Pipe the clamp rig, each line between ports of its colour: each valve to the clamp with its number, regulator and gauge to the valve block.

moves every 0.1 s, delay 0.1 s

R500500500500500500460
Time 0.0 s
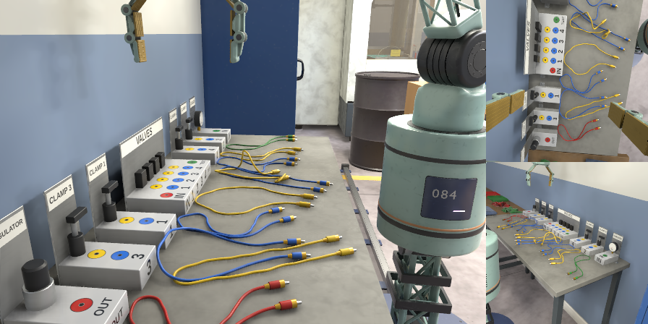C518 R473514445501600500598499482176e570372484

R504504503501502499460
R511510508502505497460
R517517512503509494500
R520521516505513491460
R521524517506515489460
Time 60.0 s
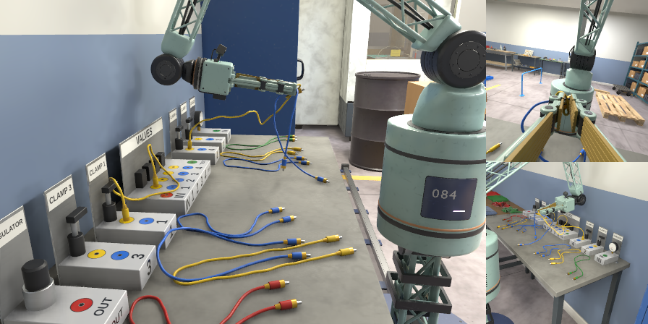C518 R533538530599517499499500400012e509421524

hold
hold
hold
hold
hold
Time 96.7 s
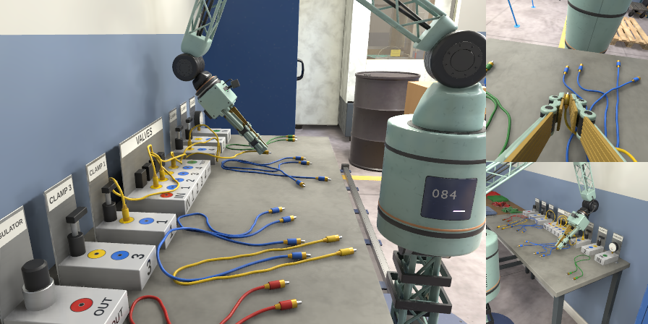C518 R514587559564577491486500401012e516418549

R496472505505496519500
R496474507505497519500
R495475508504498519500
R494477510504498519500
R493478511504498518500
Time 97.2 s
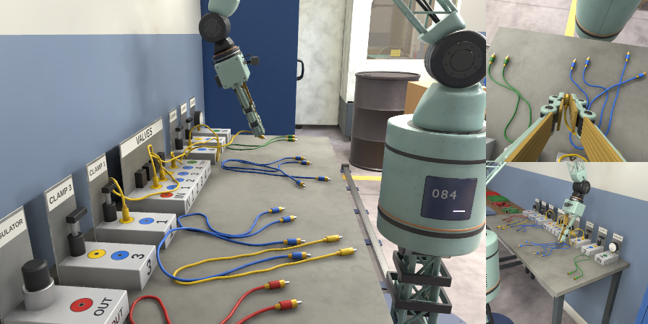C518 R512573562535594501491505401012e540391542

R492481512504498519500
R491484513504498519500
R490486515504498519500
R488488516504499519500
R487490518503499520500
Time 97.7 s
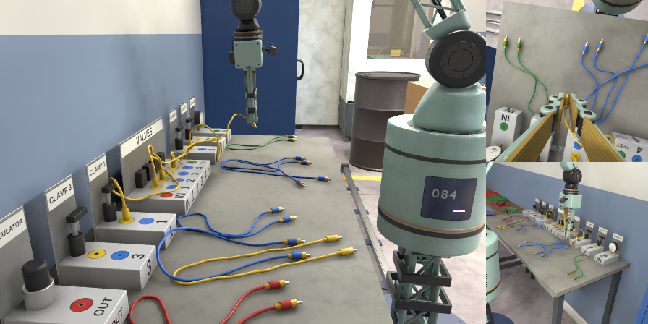C518 R508563569502600509492509401012e562377540

R485493518503499520500
R482497519503500520500
R479501518502500520500
R478506519501499520500
R477510520500499520500
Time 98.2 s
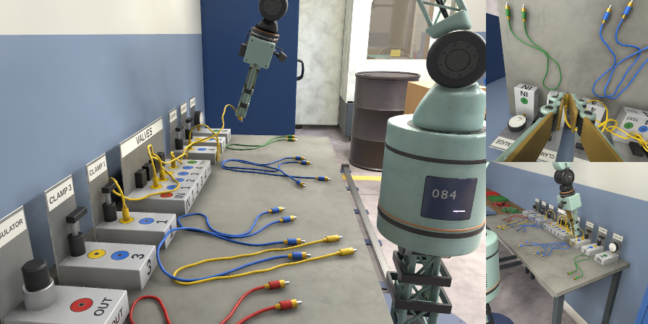C518 R499561578469594513490510401012e570373545

R474517518500500521500
R473520516499500520500
R471522516498500520500
R470524514497500519500
R467522511498499515500
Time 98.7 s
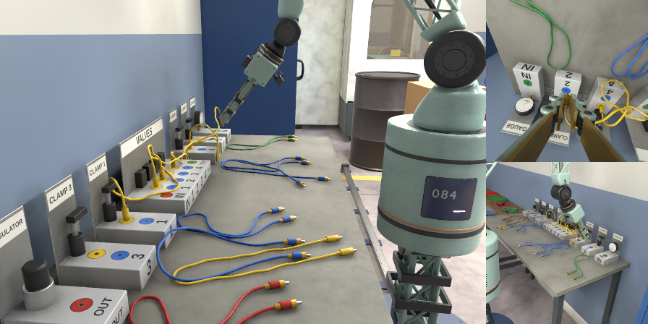C518 R487567586442580513487507401012e557386563

R463519507499499509500
R466515504499499504500
R473512502
R482507502
R488505502
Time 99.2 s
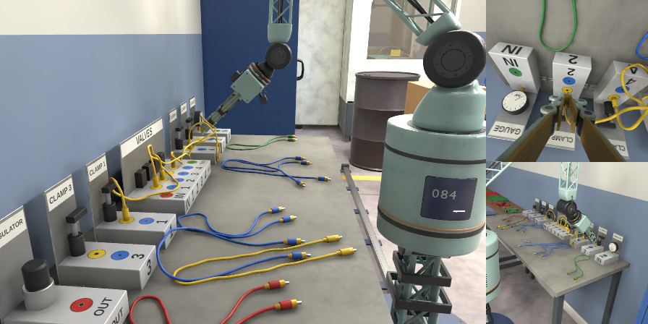C518 R469576590429569509488501401012e544401573

R494503502
R498501501
hold
hold
R500502500
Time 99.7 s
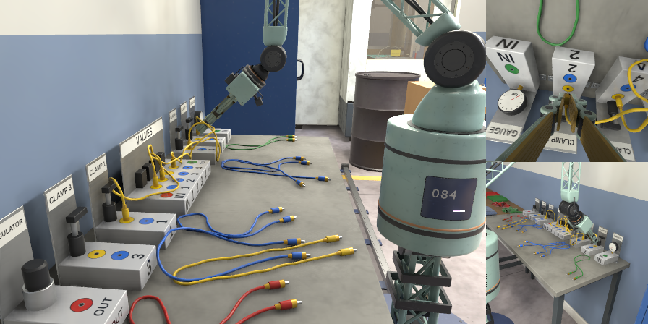C518 R466577591428569510488501401012e541402573

R501504501499500500500
R501506502
R501506502499500500500
R500506501499500500500
R500506501
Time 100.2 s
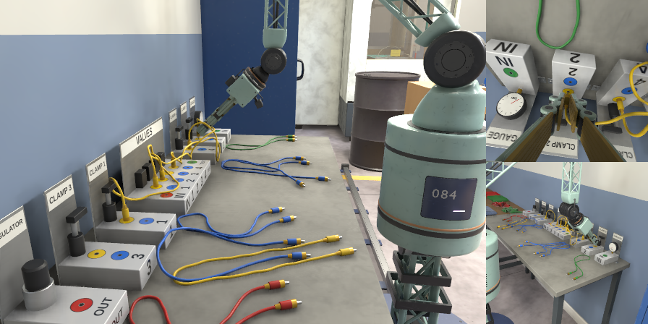C518 R466580592428569509488500401012e541404575

R501507501
R501508501
R500509501
R500510501
R500509501
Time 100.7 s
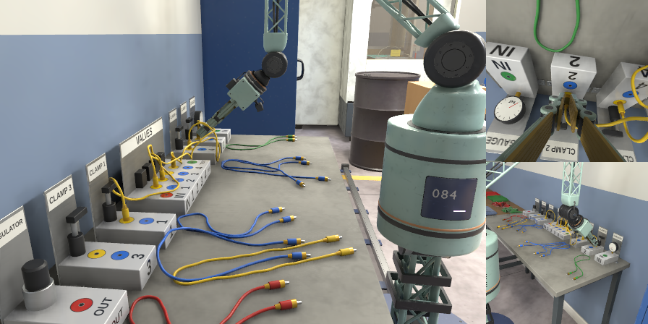C518 R466582592428568508488500401012e539407577

R500508500
hold
hold
R501506501500501498514
R502505501500501498511
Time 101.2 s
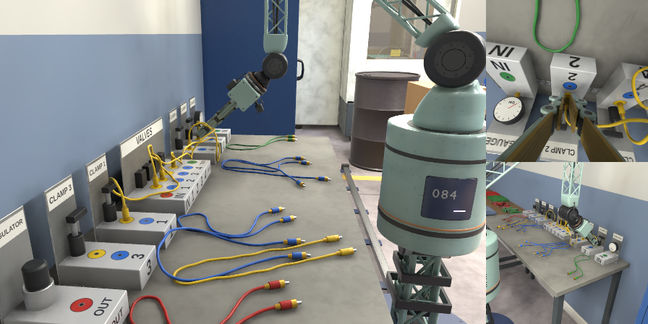C518 R466582592427568509488500401012e538408577

R501504501
R500502500
hold
hold
hold
hold
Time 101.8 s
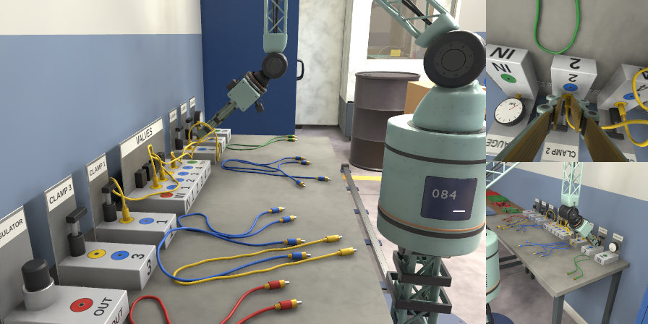C518 R467583592428569509487500401023e538407577

R508493499
R517483498
R528470497500501499500
R535465495500502497500
R542463494500504494500
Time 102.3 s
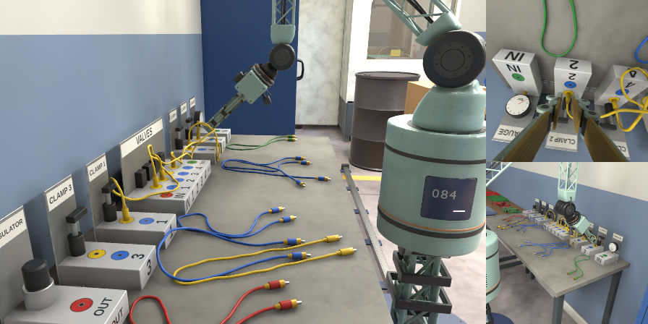C518 R475574591429569510486500401023e545401575

R546466491500505491500
R542475481499504488500
R536483467499502486500
R527490453499500486500
R520493444498498486500
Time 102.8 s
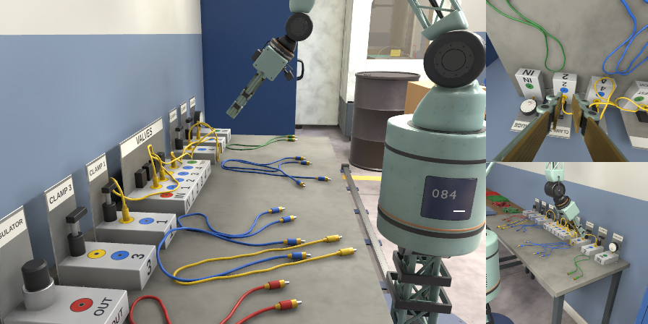C518 R495561581442580513481502402023e566379558

R515497442498497485500
R512499443497496485500
R509500444497495485500
R507501445497495486500
R505501443497495486500
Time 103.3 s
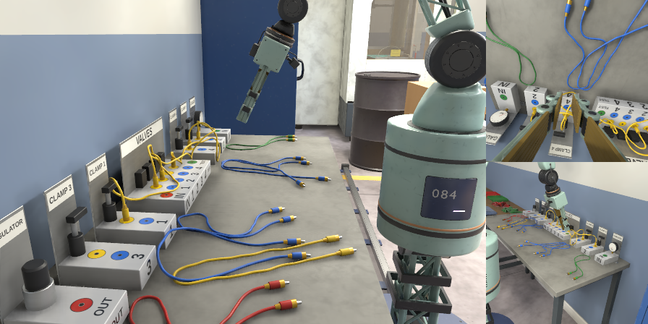C518 R502559552461592509487504401023e572370535

R504502443497496486500
R504504442497496486500
R505508438498496485500
R504508436497496485500
R505503439496496485529
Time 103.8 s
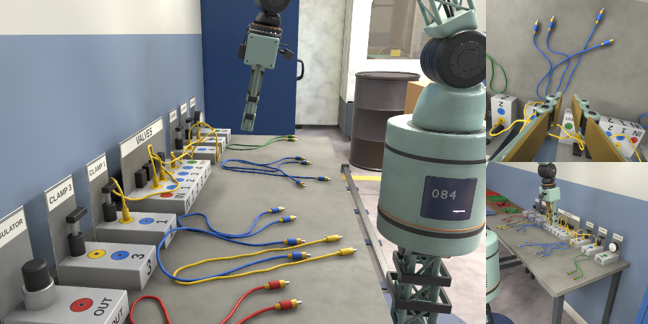C518 R504560524485599505494504400023e570370518

R505504439495496485500
R505506439495497484500
R505505439496498483500
R505505438496499483500
R505505439495499483500
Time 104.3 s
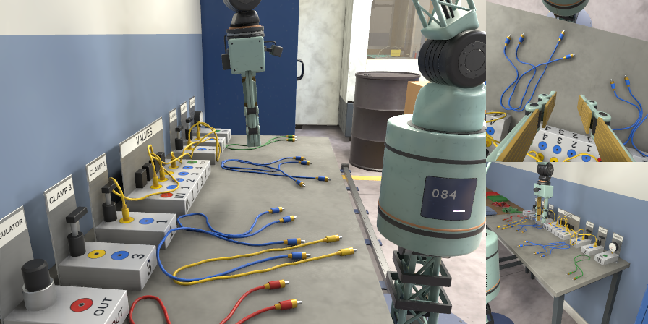C518 R507562494511599503498503400052e559375501

R505507441495499483500
R504508442495499483500
R504509441496500482500
R504509442496500482500
R504511442496500482500
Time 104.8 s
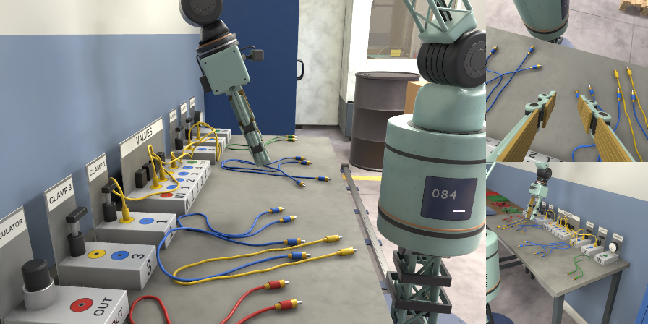C518 R509565467536593502500502400052e543388483

R505512443496500482500
R506514443496500482500
R507515444497499481500
R509516446497499481500
R511521452498500482500
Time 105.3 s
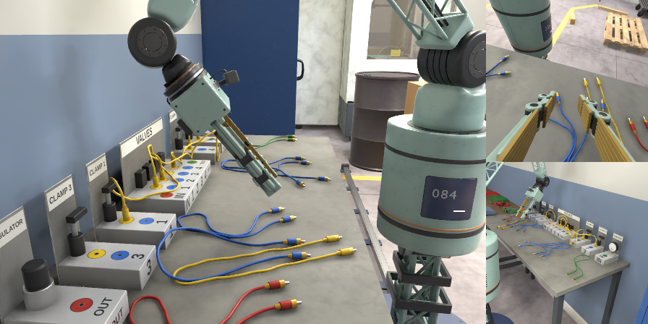C518 R512572436565576503504501400052e525411464

R513524461498501484500
R513523472499501487500
R512519483499502490500
R509514491498502493500
R505510496498502496500
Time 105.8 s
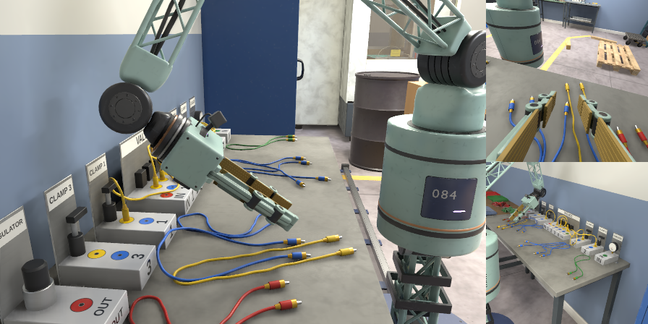C518 R518583422580559505505502400052e513435448

R503505498
hold
hold
hold
R502507499500500500473
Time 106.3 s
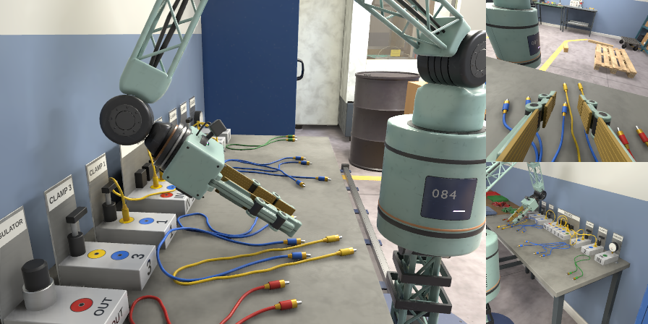C518 R519585421582557503503500400052e511439448

R504514500
R504517500
R502514501
R500510501
R499506501
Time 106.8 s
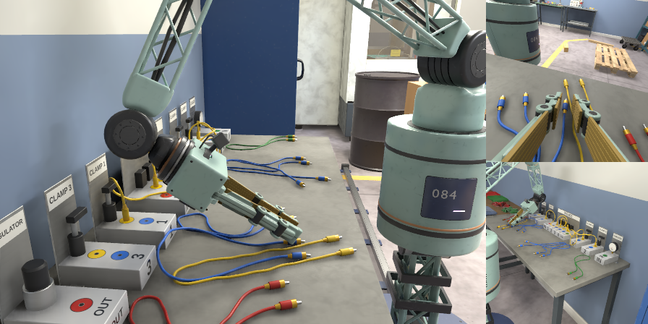C518 R520591421582557503504500400025e510443447

R500502504
R500500507
R500499509
R500498508
R500499505500500500500
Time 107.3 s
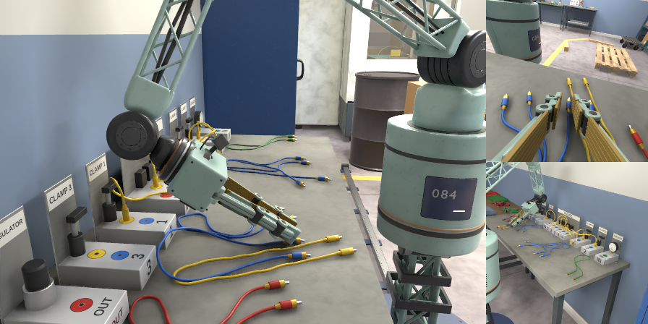C518 R520592424582557503503500400025e509443448

hold
hold
hold
hold
R498503500
R497506501
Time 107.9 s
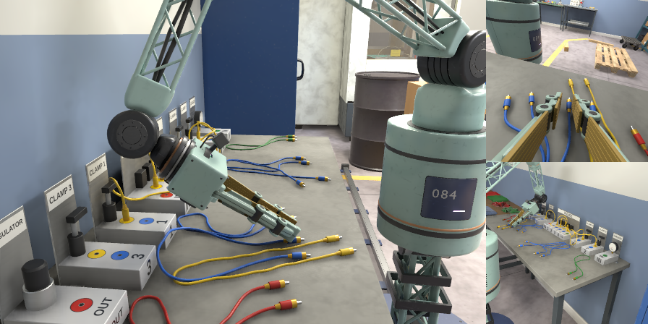C518 R520592425582557503503500400025e509442449

R497507501
R500505500
hold
hold
hold
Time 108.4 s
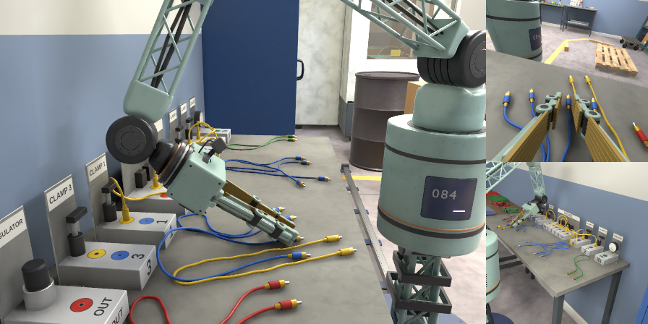C518 R519594425582557503503500400025e507445449

R500500500500500500475
hold
hold
hold
hold
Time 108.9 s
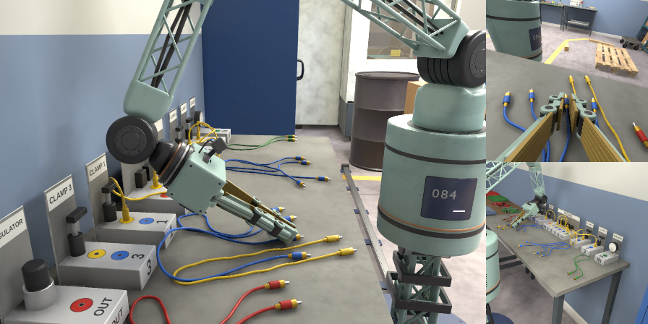C518 R519594425582557503503500400012e507445449

hold
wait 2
R499490501499501503500
R499480502499501506500
R497471506498502512500
R494471508498503516500
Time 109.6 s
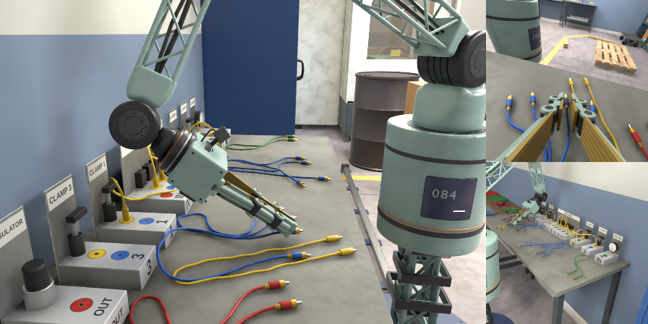C518 R519589425579562501502499400012e510439451

R492469512498503518500
R492470514498503519500
R490473516498504519500
R488475516498504519500
R487478518499504519500
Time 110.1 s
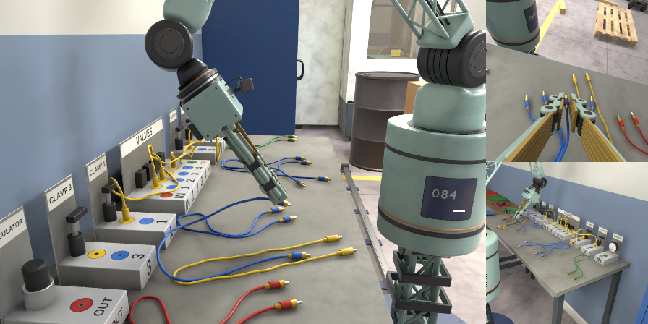C518 R515574432555583492496493400012e528408463

R487480520500504519500
R487482520500504520500
R486483520500504520500
R487484520500504520500
R486486521500504520500
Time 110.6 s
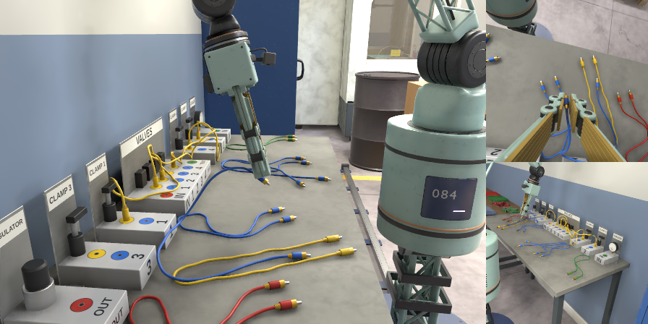C518 R507564443523596486491488401012e549386476

R485489521501504520500
R484492522501504520500
R482495523501504520500
R480497524502504520500
R478502526503505520500
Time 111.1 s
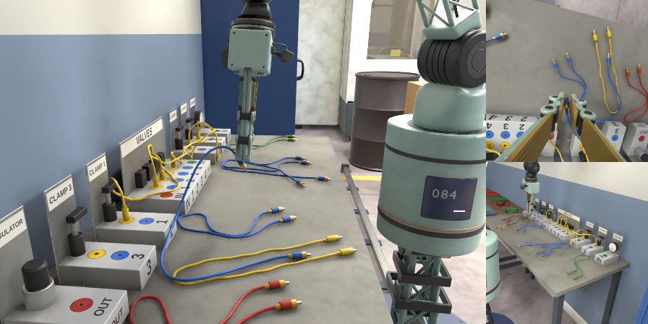C518 R499560454488598485488483402012e565374485

R478508526503505520500
R476515526503504520500
R473523527504503520500
R467529526504504519500
R463530522504503519500
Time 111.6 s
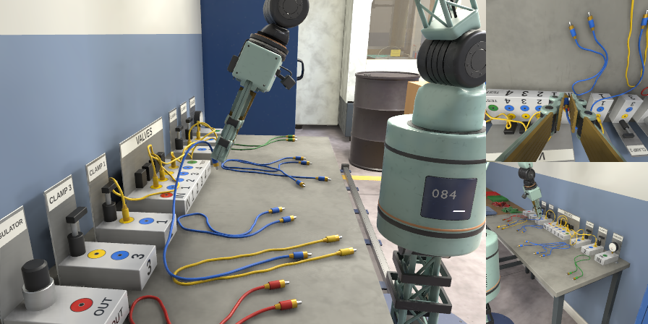C518 R486565467456589490487483402012e561376486

R459527517504502515500
R456522512503502510500
R462516507
R469512505501501502500
R479508503
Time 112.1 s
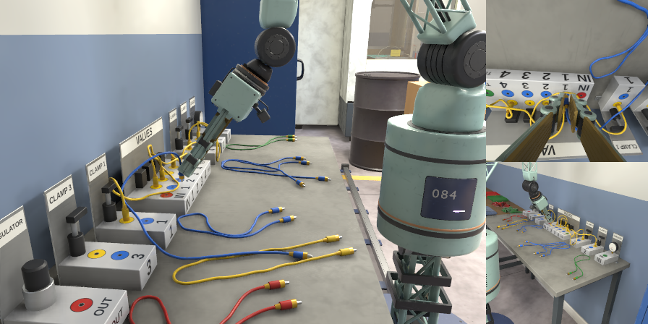C518 R466576474441580495488485402012e539391483

R487504501
R494504500
R498502500
hold
hold
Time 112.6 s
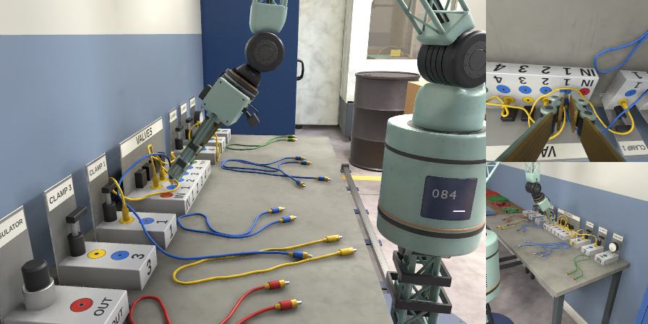C518 R461577475440580495488485402012e535394484

hold
hold
hold
R500502500
R501504500501500500500
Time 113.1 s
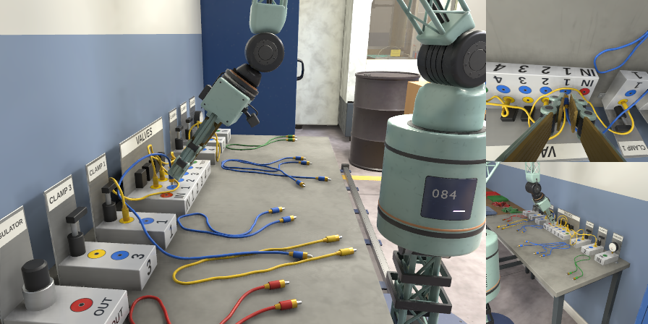C518 R461577475440580495488485402012e535394484

R501505500502500501500
R501505500
R501505500
R501506501
R501506501
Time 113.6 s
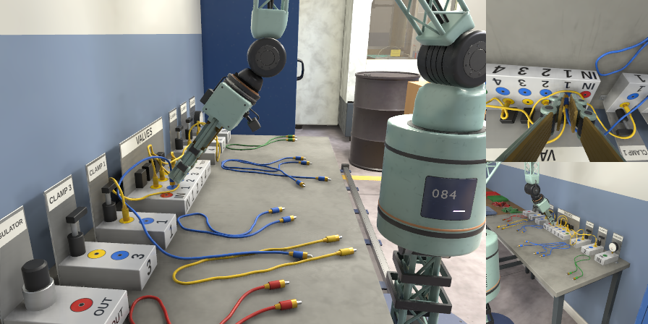C518 R461580475439579497488487402012e533396482

R501508501
R501509500
hold
R500506500
hold
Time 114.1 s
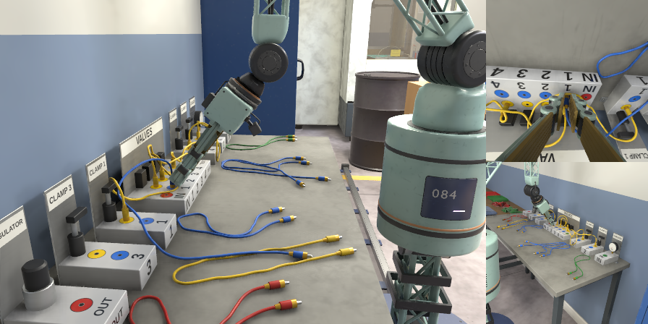C518 R461581475438578497488487402012e531399482

hold
R501503500499500498514
R501502500499500498511
R502501500
hold
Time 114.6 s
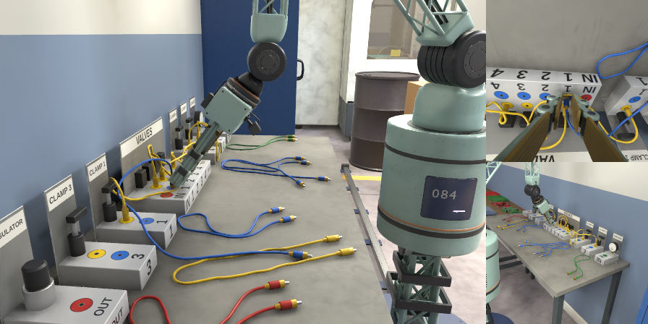C518 R462582475439579497488486402023e532398482

hold
hold
hold
hold
R506491501
R514481502
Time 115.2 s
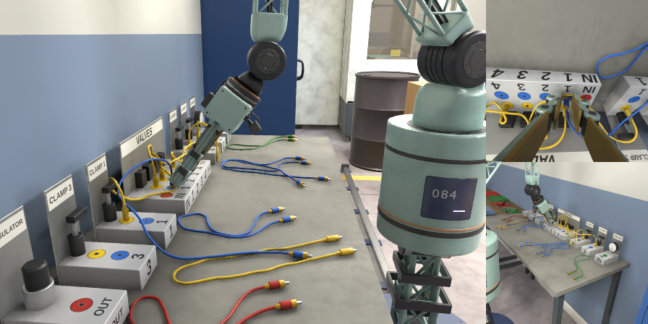C518 R462582475440580496488486402023e532398482

R526468502500501499500
R533461500499502496500
R539460498496503491500
R539465496495504487500
R537474488494503483500
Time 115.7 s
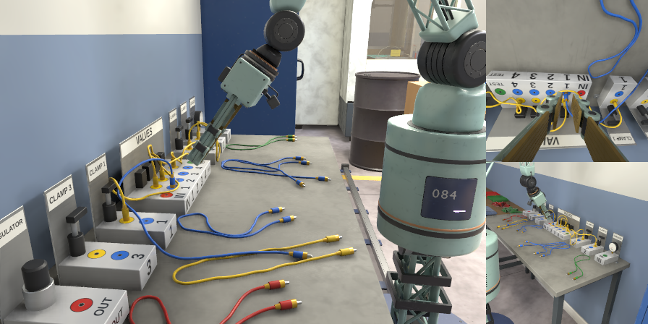C518 R475566475443582496485484402023e552382486

R538481477493502481500
R533491469494501480500
R526499463494500480500
R519502458494499479500
R515500457494499479500
